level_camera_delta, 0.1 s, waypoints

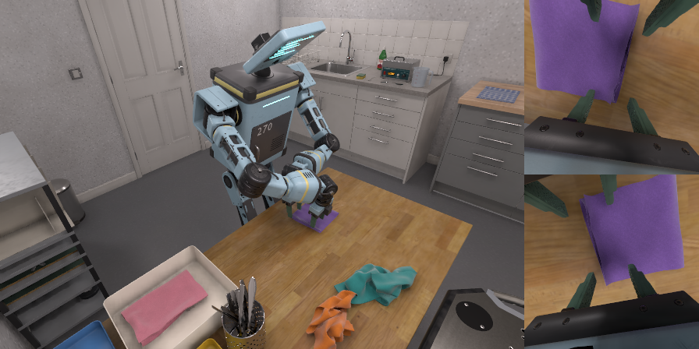R 205 858 942, -8 99 14, 69 -5 72, 58. L 113 858 1012, 6 100 1, -68 5 -73, 59. Base. Camera 1651, -2 54 84, 100 4 0

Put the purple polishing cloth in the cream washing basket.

R502524498 L506525502499500501500 B500500500
